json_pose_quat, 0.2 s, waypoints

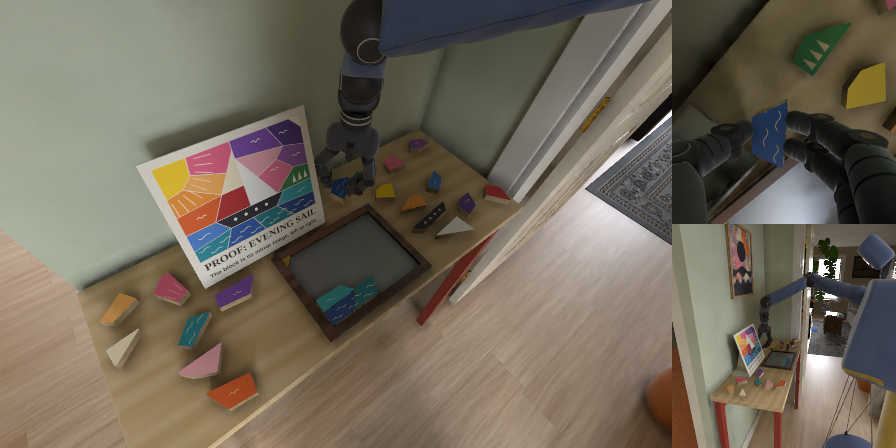R 819 14 65, 1 0 -100, -43 -90 -1, 31, tips 0 -43 177, 15 10 174, -15 10 174. Base. Camera 308 216 629, 57 -21 -80, -26 -96 7
{"arm": {"position": [0.819, 0.014, 0.065], "rotation": [0.002, -0.975, 0.222, -0.005], "gripper": 0.031, "thumb": [0.000, -0.043, 0.177], "index": [0.015, 0.010, 0.174], "middle": [-0.015, 0.010, 0.174]}, "base": [0.000, 0.000, 0.000]}

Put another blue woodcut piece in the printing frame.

{"arm": {"position": [0.780, -0.006, 0.075], "rotation": [0.002, -0.961, 0.277, -0.004], "gripper": 0.016, "thumb": [0.000, -0.036, 0.176], "index": [0.015, 0.005, 0.172], "middle": [-0.015, 0.005, 0.172]}}
